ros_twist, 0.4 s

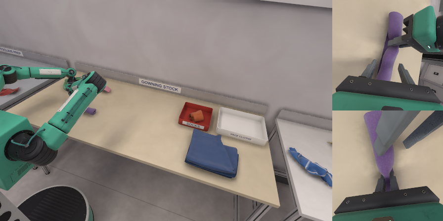R 626 19 26, 18 11 -98, 98 -10 17, 12. L 661 91 63, -44 -34 -83, -89 3 46, 64. Base. Camera -236 -860 901, 76 18 -62, 29 -96 7

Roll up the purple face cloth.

right_twist: {linear: {x: 0.000, y: 0.000, z: 0.000}, angular: {x: 0.00, y: 0.00, z: 0.00}}
right_gripper: {position: 0.007}
left_twist: {linear: {x: 0.075, y: 0.118, z: 0.064}, angular: {x: -0.02, y: -0.63, z: 0.00}}
left_gripper: {position: 0.064}
cmd_vel: {linear: {x: 0.000, y: 0.000}, angular: {z: 0.000}}
